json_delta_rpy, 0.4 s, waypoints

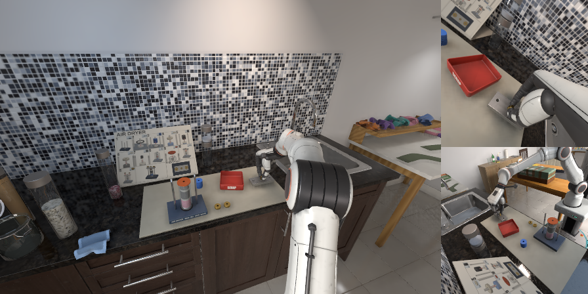R 740 -256 45, 0 0 -100, 99 11 0, 0, tips 22 53 176, 23 81 178, 9 64 89, -14 61 80, -31 60 72. Camera 31 134 618, 86 -20 -46, -23 -97 0

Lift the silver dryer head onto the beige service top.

{"arm": {"position": {"x": 0.1, "y": -0.6, "z": -4.3}, "thumb": {"thumb_x": 1.5, "thumb_y": 14.6, "thumb_z": -4.9}, "index": {"index_x": 1.5, "index_y": -15.8, "index_z": -5.1}, "middle": {"middle_x": -0.1, "middle_y": -0.8, "middle_z": 0.1}, "ring": {"ring_x": -0.2, "ring_y": -0.2, "ring_z": -0.1}, "little": {"little_x": 1.1, "little_y": -1.0, "little_z": 0.6}}}
